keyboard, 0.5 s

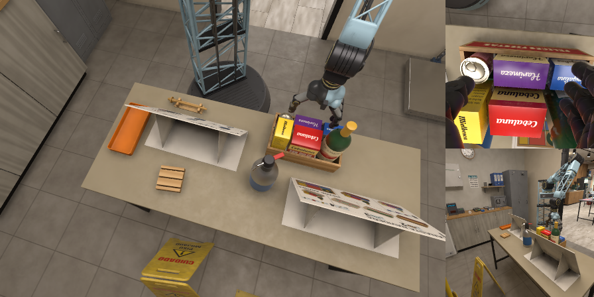R 304 823 481, -2 100 -1, 96 1 -27, 129, tips 0 -77 176, 30 79 178, 0 75 178, -30 75 178. Camera 1003, -4 92 38, 100 4 0

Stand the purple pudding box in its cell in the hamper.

> d11 r84 w43 index 0 -2 0 ring 0 1 0
